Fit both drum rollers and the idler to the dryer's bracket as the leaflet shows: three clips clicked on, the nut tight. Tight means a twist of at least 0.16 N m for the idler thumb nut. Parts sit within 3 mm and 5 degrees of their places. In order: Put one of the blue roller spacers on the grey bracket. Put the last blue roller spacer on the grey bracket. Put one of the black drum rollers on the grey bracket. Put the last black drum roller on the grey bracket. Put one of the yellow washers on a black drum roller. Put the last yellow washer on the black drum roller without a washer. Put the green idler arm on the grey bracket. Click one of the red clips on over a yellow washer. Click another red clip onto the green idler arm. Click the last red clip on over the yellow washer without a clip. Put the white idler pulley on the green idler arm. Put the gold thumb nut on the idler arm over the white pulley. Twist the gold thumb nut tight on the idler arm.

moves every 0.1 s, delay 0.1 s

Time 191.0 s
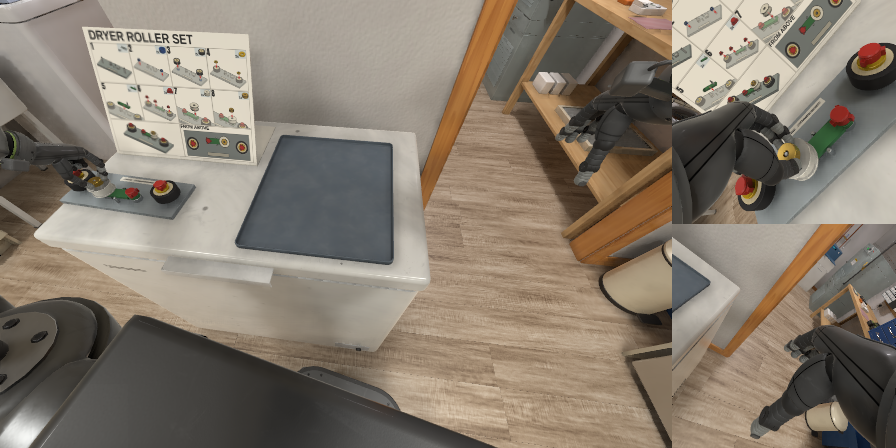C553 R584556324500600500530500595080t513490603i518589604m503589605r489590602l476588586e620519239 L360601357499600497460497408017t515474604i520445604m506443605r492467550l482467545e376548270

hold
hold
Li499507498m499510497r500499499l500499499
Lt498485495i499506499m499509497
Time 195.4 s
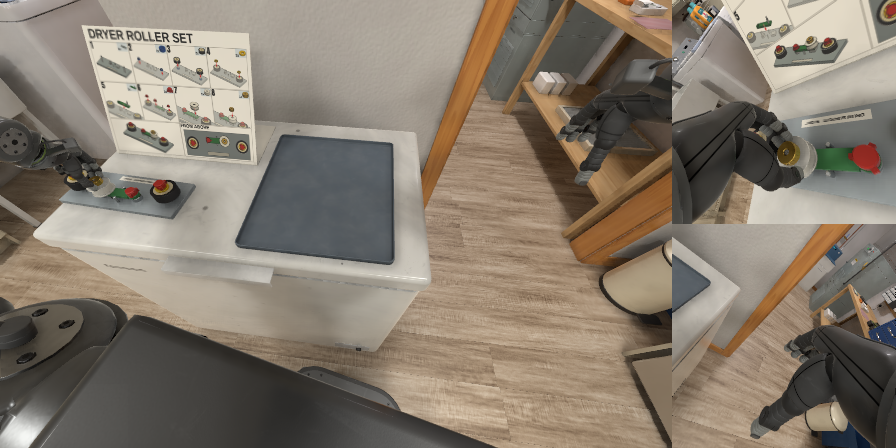C553 R584556324500600499530500595080t513490603i518589604m503589605r489590602l476588586e620518238 L361600357502600497551497414032t513482604i520437605m505438605r492466553l482467548e376540263

L499496501t500495500m500504500
Li500505500m500504500
L500499499500495501500t500496500i500505500m500504500
L500499499500512501500i500504500m500504500
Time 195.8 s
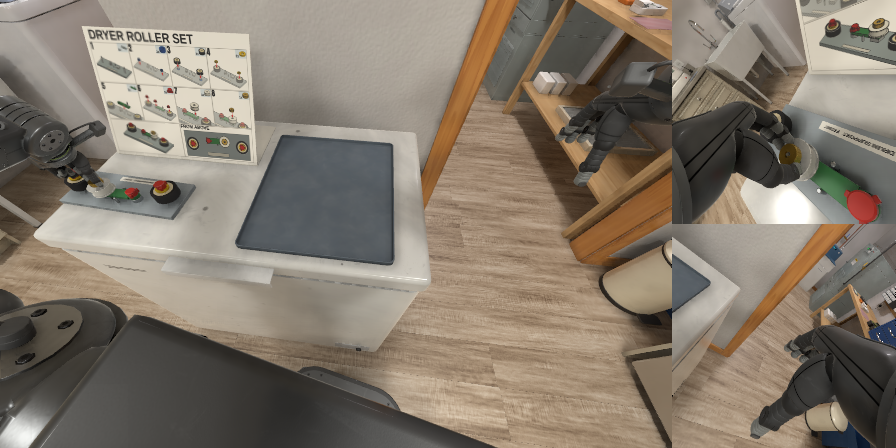C553 R584556324500600499530500595080t513490603i518589604m503589605r489590602l476588586e620519238 L361600357501600500582500442023t513478604i520443605m505442605r492466556l482467550e376543268

L500500499500535500500t500501500i500501500m500499500
L501500498499554500500t500493498i499503499m500502499r500500499l501500499
L500500498500564500500t501486496i499506498m500505498r500500497l501500498
L499499498501566500500t501482494i499510497m500509497
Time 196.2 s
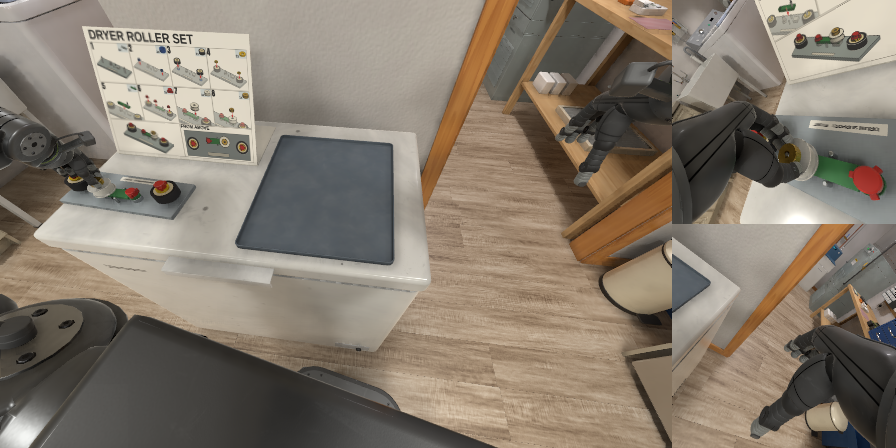C553 R584556324500600499530500595080t513490603i518589604m503589605r489590602l476588586e620519238 L361601357501600498554498416021t513476604i520444605m505442605r492466555l482467550e376541265

L499499499502566500500l501500498
L499499500502567500500i499511497m499510497r499500498l501500498
L500499501503569499500t501484495r499500498
L501498501503567498500m500509497r500500498l500500498
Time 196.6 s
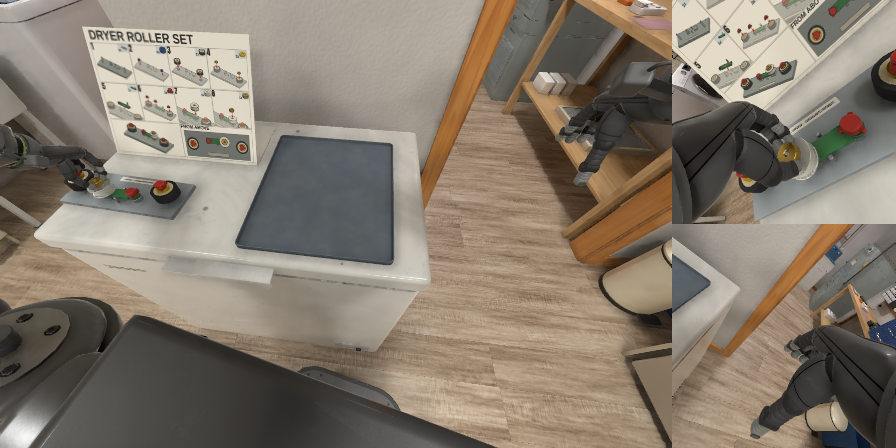C553 R584556324500600500530500595080t513490603i518589604m503589605r489590602l476588586e620519239 L360601357499600497484497401018t514475604i521445605m505444604r492466552l483467547e375544264

L502498501503549498500i498509497r500500498l500500498
L502498501503528499500
Lt499483494m500508497r500500498l500500498
hold
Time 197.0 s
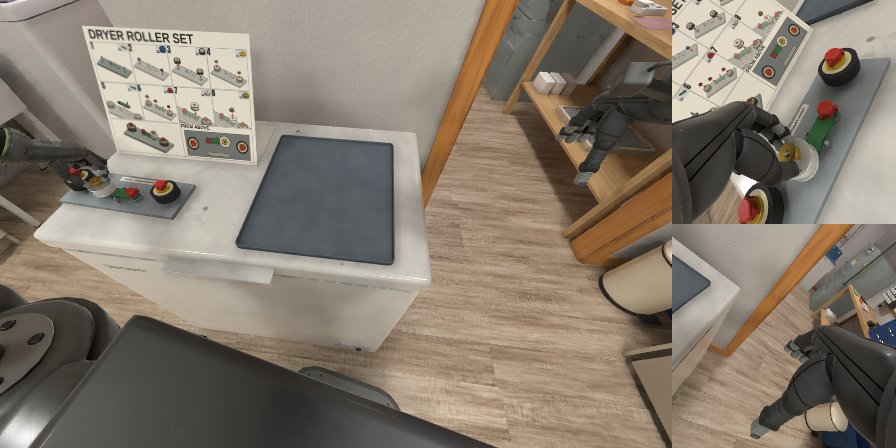C553 R584556324500600499530500595080t513490603i518589604m503589605r489590602l476588586e620519238 L361601357500600500438500422018t514475604i521446605m505444604r492467550l482467545e378549275

Lt498489497i498506499m500505499r500499498l500499499
Ll500499499
hold
Li499507498m501506498r500499499l500499499
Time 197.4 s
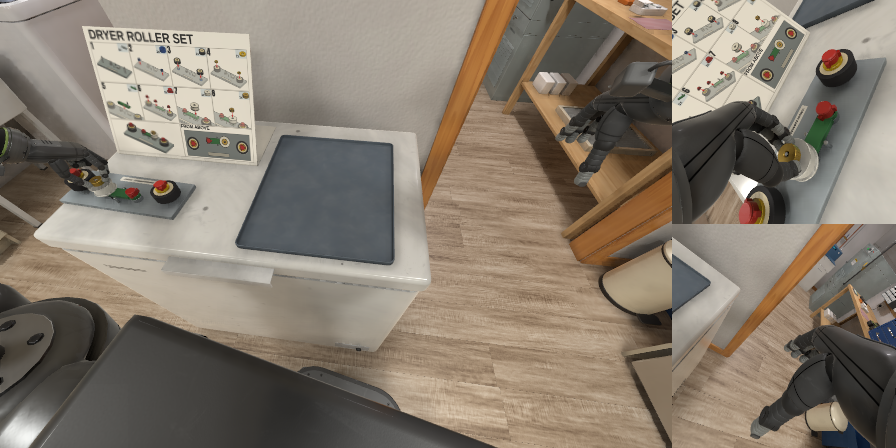C553 R584556324500600499530500595080t513490603i518589604m503589605r489590602l476588586e620519238 L361601357500600500437500423019t513475604i520445606m505443605r492466548l482466544e378549276

L501499499t500492498i499505499m500504499
L501499499500499500500t500498500i500501500m500501500
L501499499500493500500t500501500i500499500m500499500r500501501l500501501
L500499499499473500500t500501500i500498500m500498500
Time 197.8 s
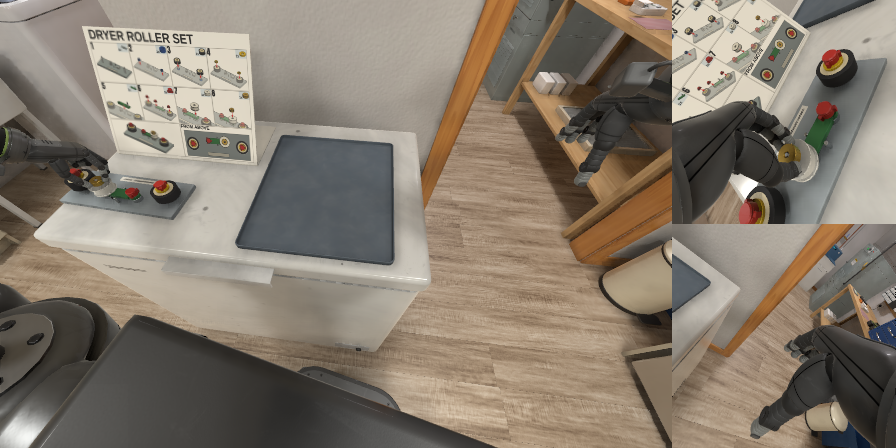C553 R584556324500600499530500595080t513490603i518589604m503589605r489590602l476588586e620519238 L361601357500600500437500422020t513477604i520445606m505443605r492465547l482465543e378549276

L500499498499452500500t500501500i500498500m500498500
L500498498500438500500t500502500i500497500m500497500
L501497498501434500500t500505500i499493500m500495500r500500501l500500501e496478470
L502497499502434500500r500501502l500500502
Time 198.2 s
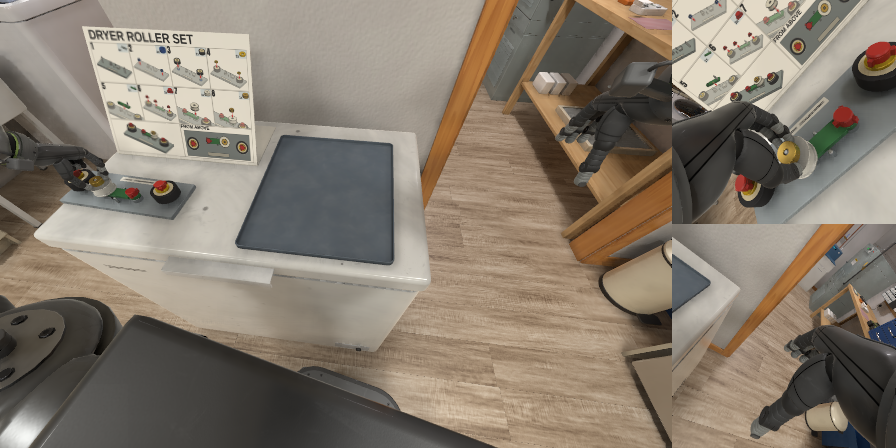C553 R584556324500600499530500595080t513490603i518589604m503589605r489590602l476588586e620519238 L360601357500600497483497401026t513479604i521441606m505439606r492466548l482467544e376546267

L503497501503436500500i499495499r500499504l501500502
L502497502503434501500t500502500m500501500r500500503
L501496501503431502500t500499500i500499499r500500505l501501505
L500496501503443502500t500495500i500507500m501505500
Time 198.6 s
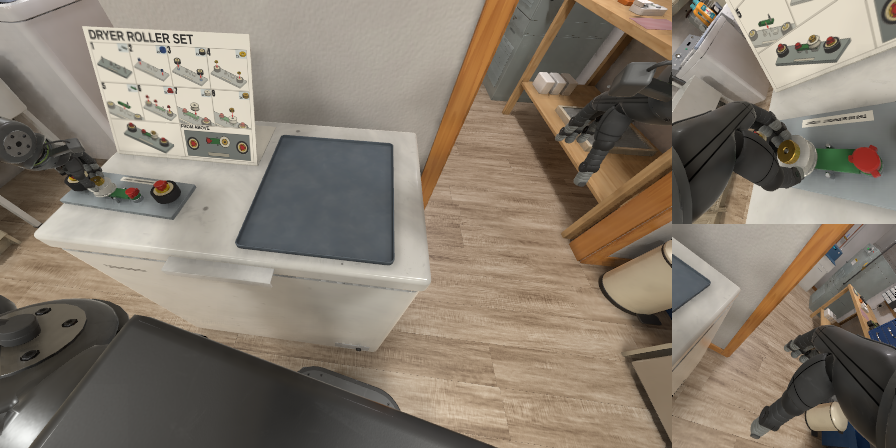C553 R584556324500600499530500595080t513490603i518589604m503589605r489590602l476588586e620519238 L361601357502600498553497415034t513483604i519436605m505437605r492466552l482467546e376540264

Li500511501m501505500l500500503
Lt500496500m500505500
Lt500496500m500506500
Lt500498499i500501499m500502499
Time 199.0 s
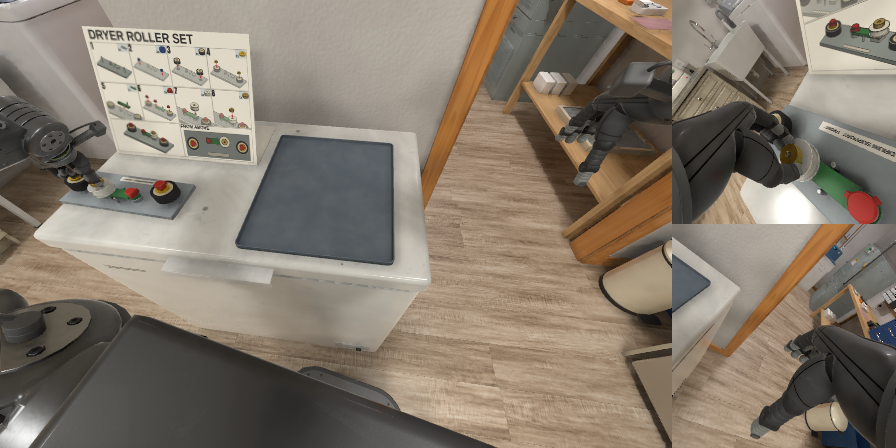C553 R584556324500600499530500595080t513490603i518589604m503589605r489590602l476588586e620519238 L361600357501600501582500442022t513478604i520444606m505443606r492466555l482467550e376541268

Lt501491497i500505498m500504498r500500498l500500498
Lt501484495i499508497m499506497
Lt501488497i499506498m500505498r500500497
L500498499500503500500t501487497i499508498m500506498l501500498
L500498498500514500500m500507498r500500498
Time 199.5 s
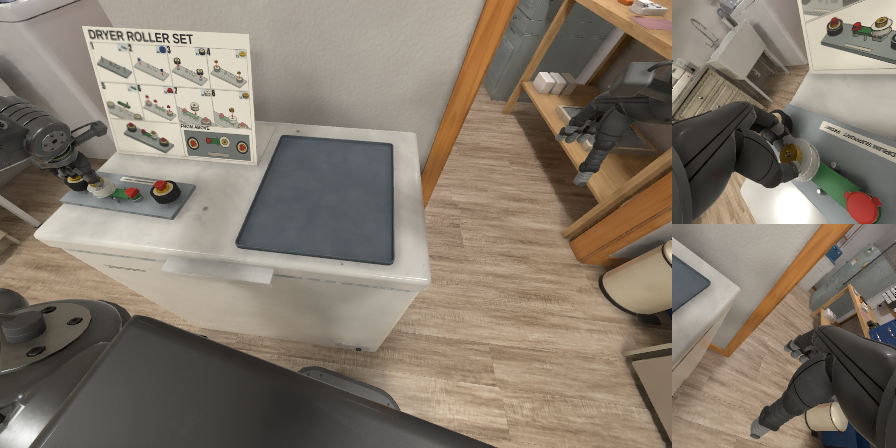C553 R584556324500600499530500595080t513490603i518589604m503589605r489590602l476588586e620519238 L361600357500600500582500443019t512476604i520445605m505444605r492466553l482467548e377542269

L500499498500526500500t502486496r500500498l501500498
L500499498500536500500r500500498l500500498
L501499498500540500500t501484495i498510497m500507497r499500498l500500498
L501499499501542500500t501482494i498511497m500508497r499500498l500500498e499498487
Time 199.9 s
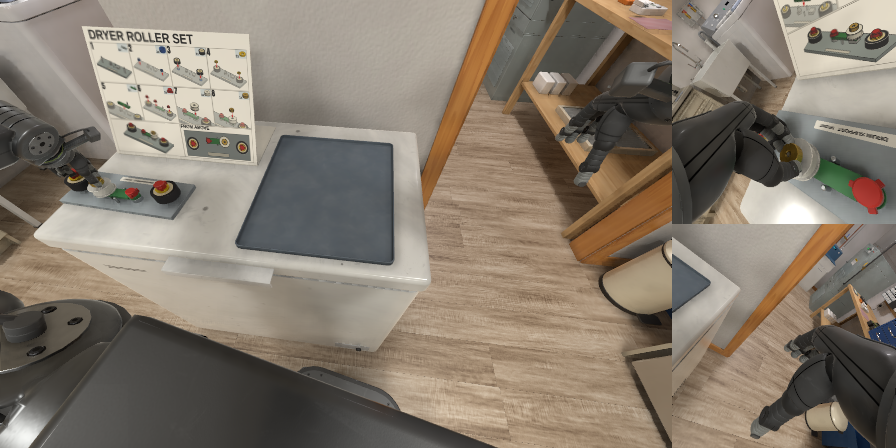C553 R584556324500600499530500595080t513490603i518589604m503589605r489590602l476588586e620519238 L361600357501600500567499426019t514476604i520445605m505445605r492467551l483467546e376540266

L500499499501542500500t501480493i498512496m500510496
L500499499501542500500r500499498l500499499
L500499499501542500500
L500500499501542500500l500499499
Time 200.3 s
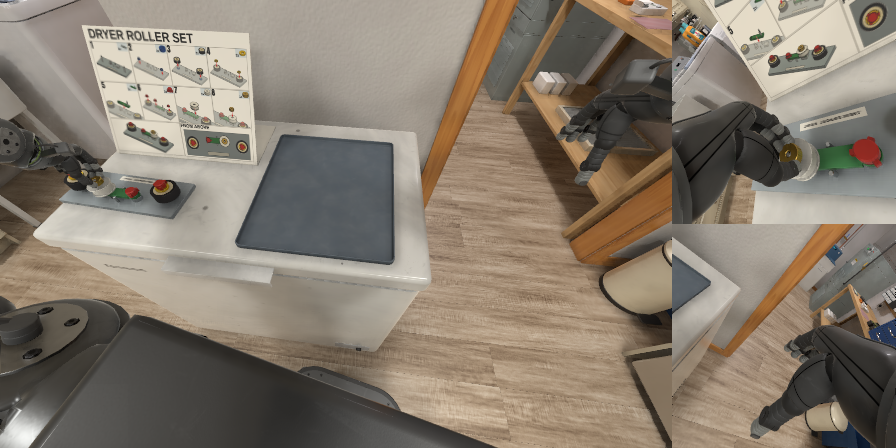C553 R584556324500600499530500595080t513490603i518589604m503589605r489590602l476588586e620519238 L361600357501600499526499404018t513475604i520445605m505445605r492466548l482467544e376539263

L501500500501543500500
L501500499501543500500
L501500500501543500500
L501500500501543500500t501481493m500509497r500499500l500499499
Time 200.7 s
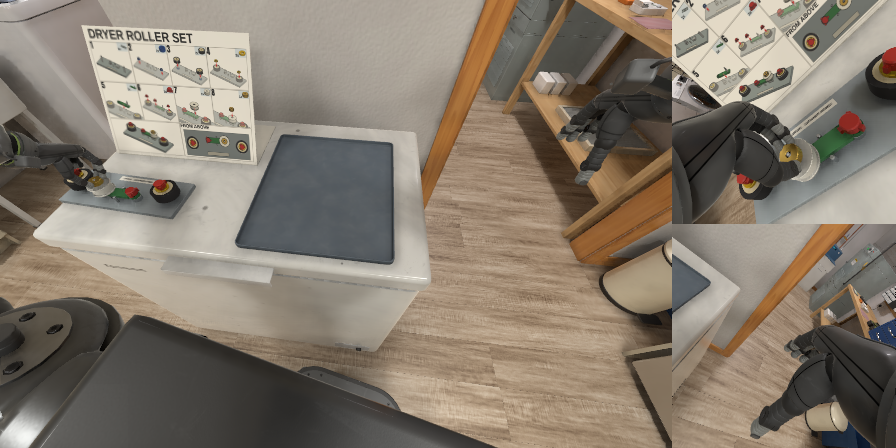C553 R584556324500600500530500595080t513490603i518589604m503589605r489590602l476588586e620519238 L361600357500600499480499402018t513475604i520445605m505445605r492466547l482466543e376544266

L501500499501540500500t501486496i499508498m500506498l500499500
L502500499501527500500t500496499i500502499m500502499l500500501
L502500499500508500500t500501500i500499500m500499500r500501500l500501500
L501500499499479501500t500501500i500498500m500498500l500501500
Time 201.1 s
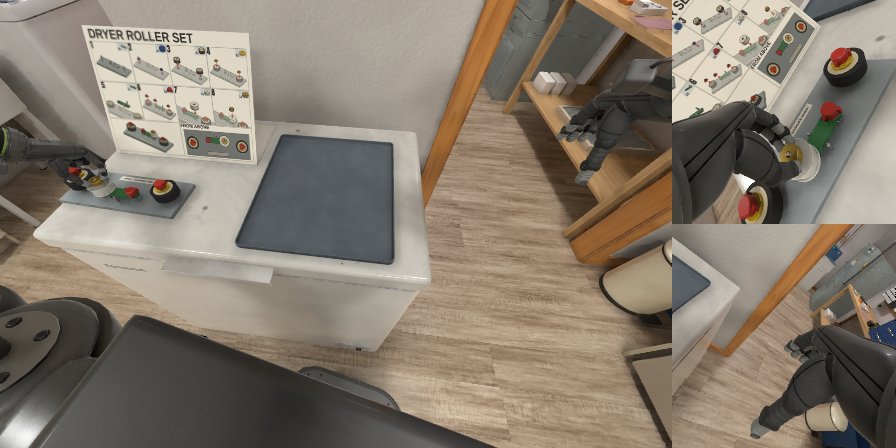C553 R584556324500600499530500595080t513490603i518589604m503589605r489590602l476588586e620519238 L361600357501600500441501419019t513476604i521445605m505445605r492465547l482465543e377548274

L500499498498454501500t500501500i500498500m500497500
L500498498499440501500t500501500i500497500m500497500
L502496498501436500500t500505500i500495500m500495500r500500501l501500501e497475469
L503496499503436500500i499495500r500499504l501501503e499478482
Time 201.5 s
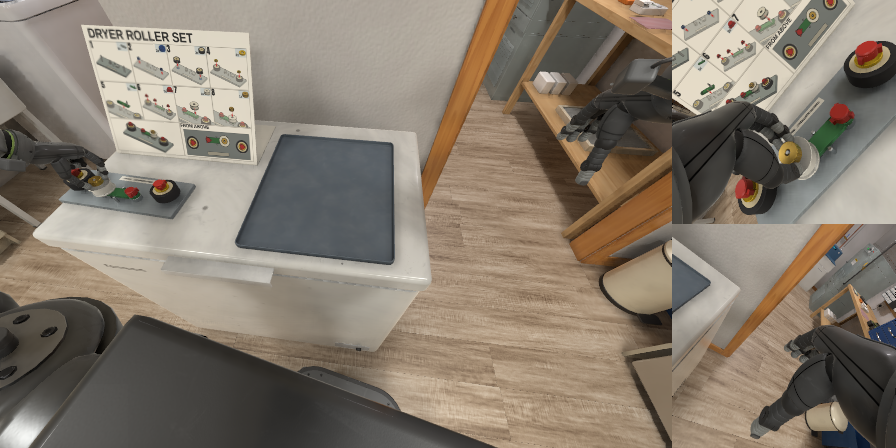C553 R584556324500600499530500595080t513490603i518589604m503589605r489590602l476588586e620519238 L360601357500600497474497404024t513478604i521442605m505442605r492466547l481466543e376545267

L503496500503437500500r500500504e501483494
L502497501503435501500i499499500l500501505
L501497501502432501500r500500502
L500497501502441502500t500495500i500504500m500504500r500500504l500500503
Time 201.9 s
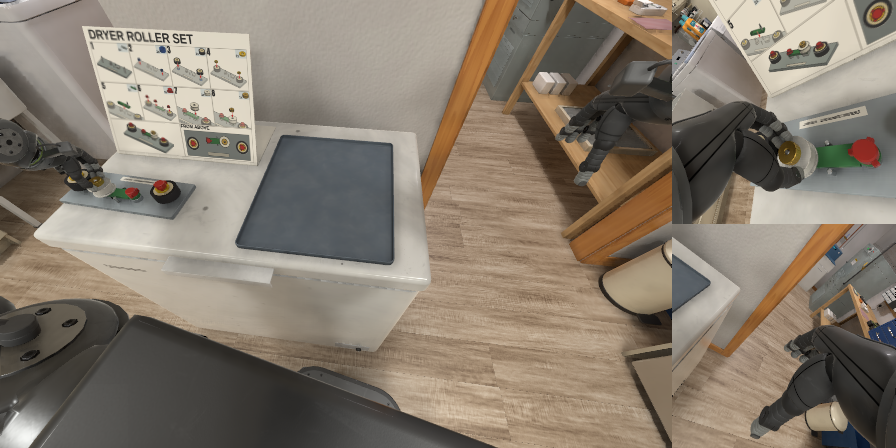C553 R584556324500600499530500595080t513490603i518589604m503589605r489590602l476588586e620519238 L361601357502600498543497410033t513483604i520438605m505438605r492466551l482467547e376539263

L499497500502462503500
L499498499501483502500i500504500m500504500
L500498499501496501500t500496500i500504500m500504500
L500498498500508501500i500504500m500504500
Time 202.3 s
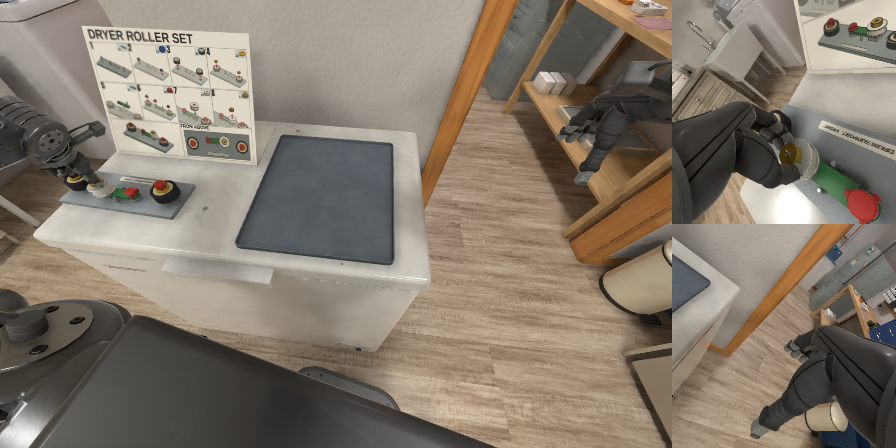C553 R584556324500600499530500595080t513490603i518589604m503589605r489590602l476588586e620519238 L361600357501600500581499442025t513478604i520441605m505442605r492466555l482467550e376541268

L501499499500521500500t500501500i501500500m500499500
L501499498500532500500t500492498i500503499m500503499r500500499
L501499499500538500500t501484495i499507498m500507497r500500497l500500498
L500499498501540500500t502479493i498510497m500510496l501500498
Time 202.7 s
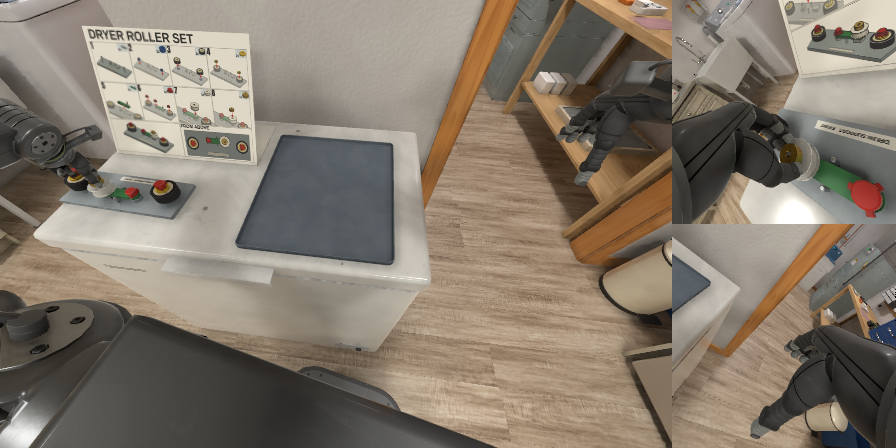C553 R584556324500600499530500595080t513490603i518589604m503589605r489590602l476588586e620519238 L361600357501600500570499429021t513477604i520443605m505443605r492466555l482467550e376539266

L500499499501541500500t501482493m500510496
L499498499501541500500t500482493i499510497m500511496r500500498l501499498
L500498499501542500500r500500498l500500498
L500498500501542500500r500500498l500500498
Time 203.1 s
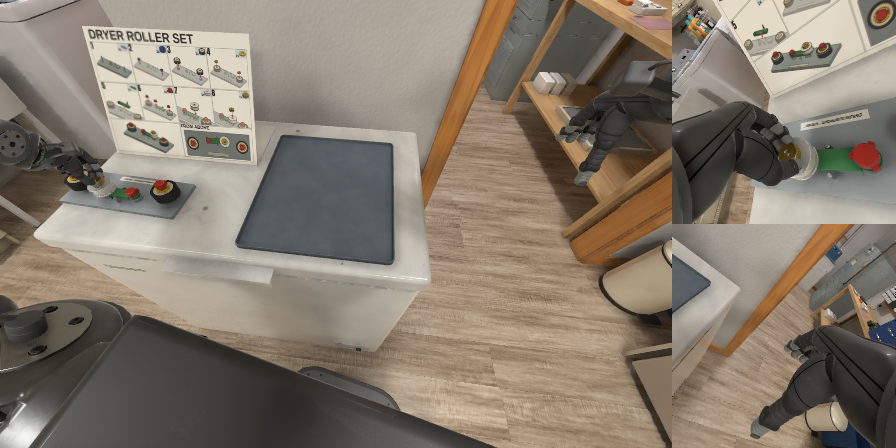C553 R584556324500600499530500595080t513490603i518589604m503589605r489590602l476588586e620519238 L361601357501600499532499405017t514474604i520444605m505443605r492466552l483467547e376538263

L500499500501542500500m499511496r500500498l500500498
L500499500501542500500
L501499499501542500500r500500498l500499498
L501499499501542500500
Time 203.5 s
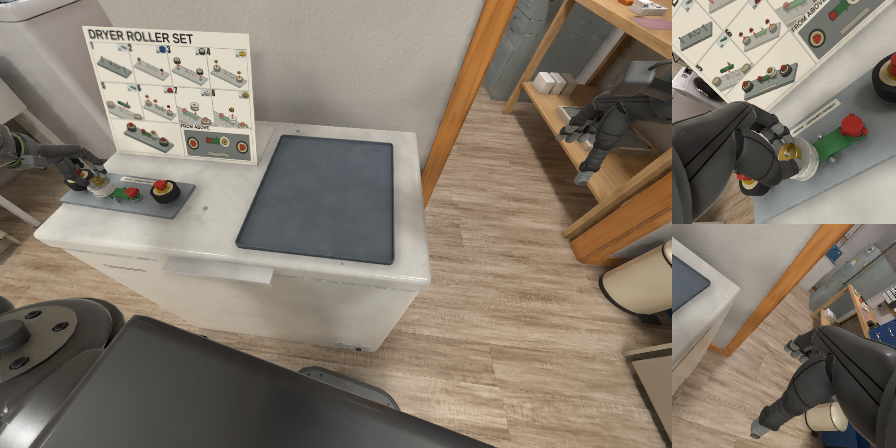C553 R584556324500600499530500595080t513490603i518589604m503589605r489590602l476588586e620519238 L361601357501600499486499401017t514474604i520445605m505444605r492466550l482467545e376543265

L501499499501542500500
L501499499501535500500t499482493r499499499l500499499
L502499499501523500500
hold
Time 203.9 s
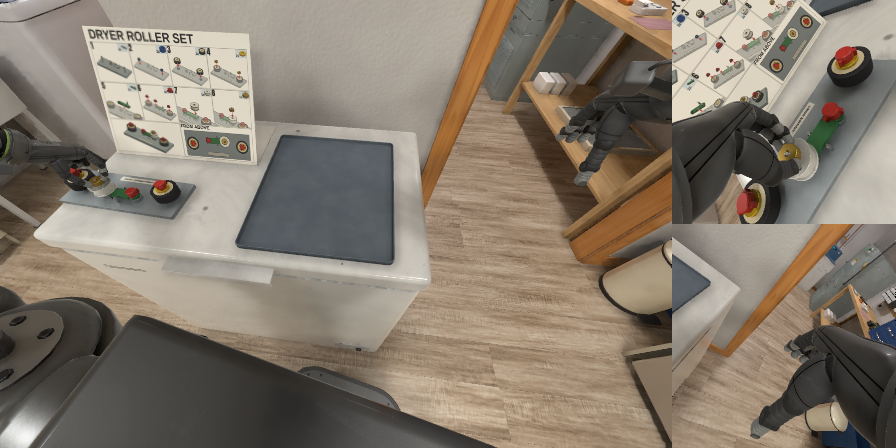C553 R584556324500600499530500595080t513490603i518589604m503589605r489590602l476588586e620519238 L361601357501600499444500417017t514474604i520445605m505444605r492466548l482466543e377548274

hold
Lt499485495i499507498m500509497r500499499
Lt500483494m500510496
Lt500486495i499506498m500508497
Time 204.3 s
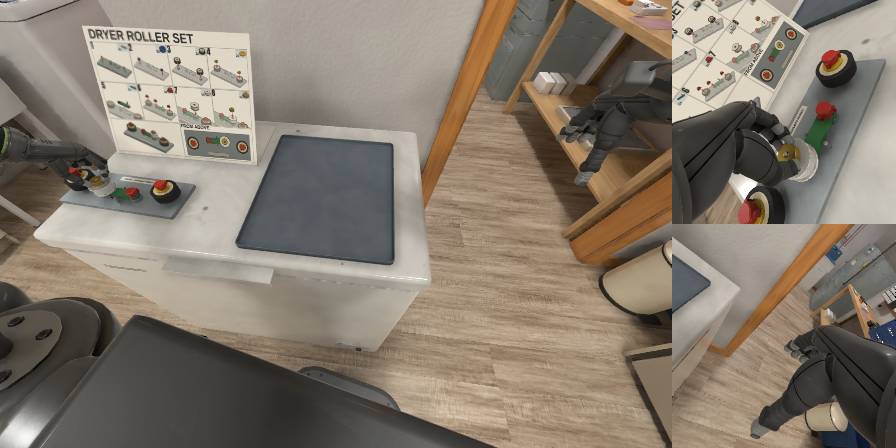C553 R584556324500600499530500595080t513490603i518589604m503589605r489590602l476588586e620519238 L361601357501600500436500423017t513474604i520446604m505444605r491465547l482465543e378549276

L500499499500499500500t500495499i500502500m500503499
L500500499500494500500t500501500i500499500m500499500r500501501
L500500499500475501500t500501500i500499500
L500500498499454501500t500501500i500498500m500498500
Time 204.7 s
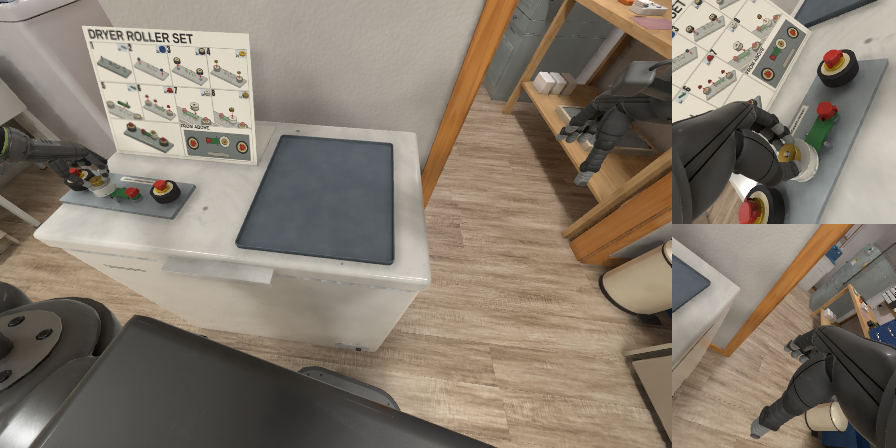C553 R584556324500600499530500595080t513490603i518589604m503589605r489590602l476588586e620519238 L361601357500600500439500421020t513476604i520445605m504443605r492465547l482465543e378549276

L500498498500440500500t500502500i500497500m500498500e493479459
L501496498501436500500t500505500i500495500m500496500r500500501l500500501
L501496499502436500500t500506500i499495500m500495500r500501502l500501501
L503497500503437500500i499495500m501498500r500501505l500502504
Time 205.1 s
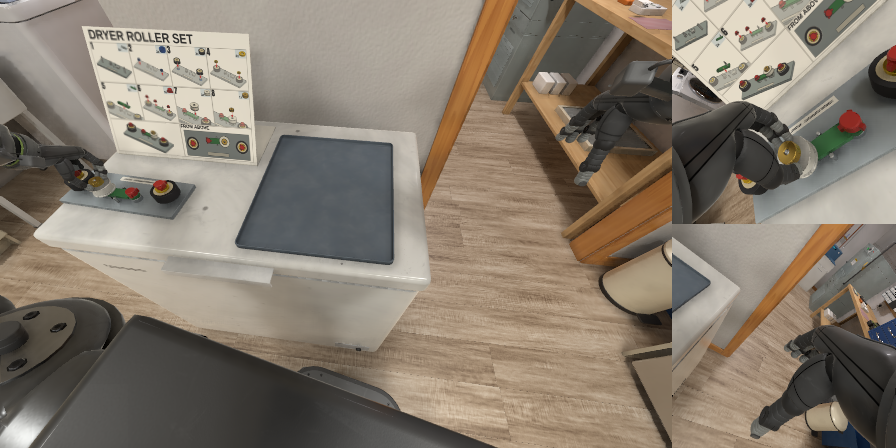C553 R584556324500600499530500595080t513490603i518589604m503589605r489590602l476588586e620519239 L360601357500600497499497400028t513479604i520440605m505439605r492466548l482465543e376543265

L503497501503435501500i500499500r500500504l500501503
L502497501503432501500r500500503l501502503
L500496502503439502500t500496500i500504500m500504500r500500504l501501504
L499496501503460502500i500509500m500504500r500500503
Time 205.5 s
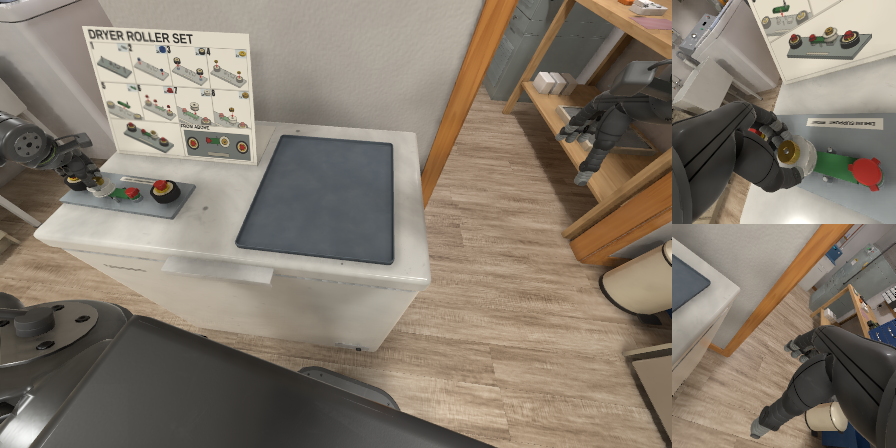C553 R584556324500600499530500595080t513490603i518589604m503589605r489590602l476588586e620519238 L361601357502600498565497424032t513482604i520438605m505438605r492466553l482467547e376538265

Li500504500m500504500
L500498498500493501500t500497500i500504500m500504500
Li500499500m500504500
Lt500498500m500504500
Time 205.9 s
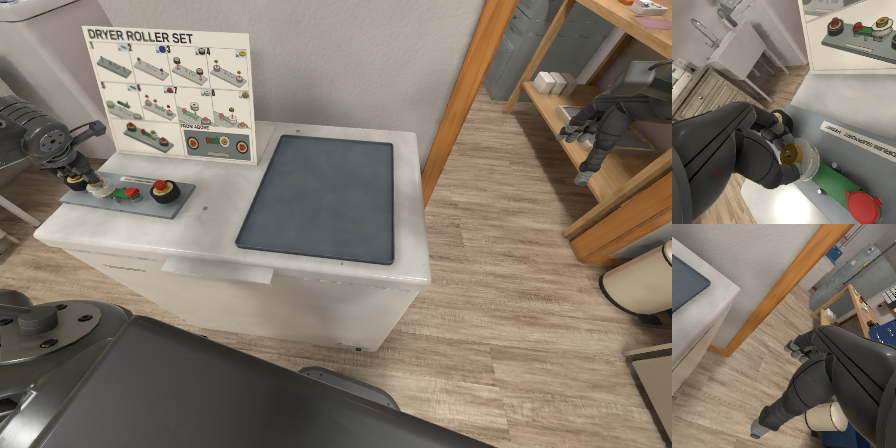C553 R584556324500600499530500595080t513490603i518589604m503589605r489590602l476588586e620519238 L361600357501600501582500443022t513478604i520444605m505443605r492466555l482468550e377539269

Lt500501500i499500500m499500500
Lt500493499i499504500m500503499r500500499l500499499
Lt501485496i499508498m500507497r500500497l500500498
Lt502479493i499510497m500510496
L500499499500506500500t502481493l501500498
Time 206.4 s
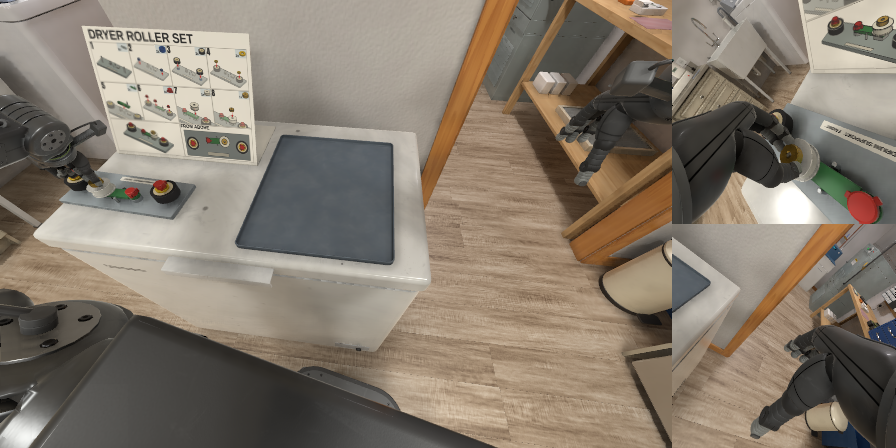C553 R584556324500600499530500595080t513490603i518589604m503589605r489590602l476588586e620519238 L361600357500600500582500443019t513476604i520445605m505444605r492466554l482467549e377540269

L500499499500518500500t502480493i499510497m499511496r500500498l501499498
L500499499500530500500t501481493r500500498e498496485
L501499499501538500500r500500498l500500498
L500499499501541500500r500500498l500500498
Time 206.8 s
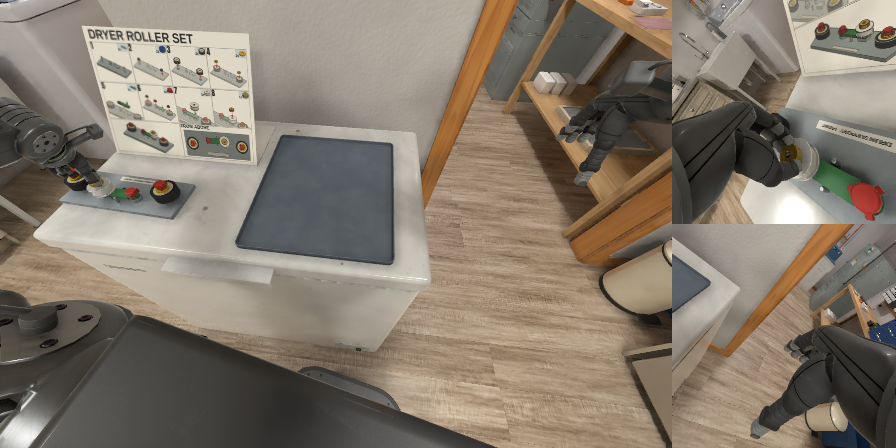C553 R584556324500600499530500595080t513490603i518589604m503589605r489590602l476588586e620519238 L361600357500600499572499431017t514475604i520446605m505445605r492466552l483467547e377538267

L500499499501542500500
L500500499501542500500r500500498l500500498
L500500499501542500500
L500500499501542500500
